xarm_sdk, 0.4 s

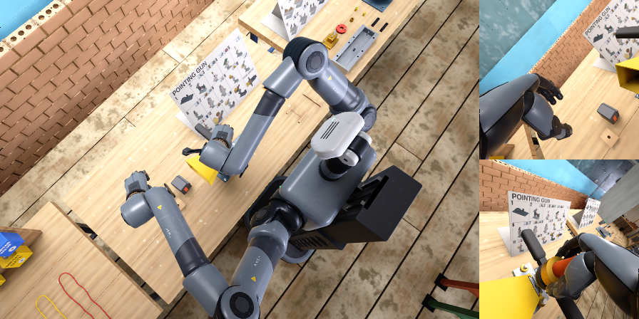R 392 93 319, 0 0 -100, 45 -89 0, 50, tips 16 13 124, 27 80 125, 6 79 125, -13 41 58. L 471 370 333, 0 -1 -100, -94 34 0, 53, tips 16 -12 124, 27 -81 125, 6 -81 125, -13 -40 66. Base. Camera 111 330 1302, 18 -23 -96, -78 -63 0
right.set_servo_cartesian([391.8, 92.7, 319.4, -180.0, -0.2, 26.7])
right.set_gripper_position(446)
right.move_thumb(16.1, 12.9, 123.8)
right.move_index(26.6, 80.3, 124.9)
right.move_middle(5.6, 79.1, 124.8)
right.move_ring(-13.4, 41.1, 58.3)
left.set_servo_cartesian([470.6, 369.9, 333.5, -179.9, -0.3, -110.0])
left.set_gripper_position(468)
left.move_thumb(16.2, -11.9, 123.9)
left.move_index(26.7, -81.0, 124.7)
left.move_middle(5.6, -81.4, 125.1)
left.move_ring(-13.1, -40.4, 66.5)
base.move(0.0, 0.0, 0.0)

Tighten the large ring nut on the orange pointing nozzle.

right.set_servo_cartesian([393.0, 92.0, 319.1, -180.1, -0.2, 32.5])
right.set_gripper_position(487)
right.move_thumb(15.9, 10.1, 123.8)
right.move_index(26.6, 83.1, 124.9)
right.move_middle(5.6, 82.3, 124.8)
right.move_ring(-13.3, 40.6, 59.6)
left.set_servo_cartesian([471.0, 368.9, 333.6, -179.9, -0.4, -110.1])
left.set_gripper_position(471)
left.move_thumb(16.3, -11.4, 123.9)
left.move_index(27.0, -80.6, 124.8)
left.move_middle(5.6, -81.5, 125.1)
left.move_ring(-13.2, -40.4, 65.9)
base.move(0.1, 0.0, 0.0)
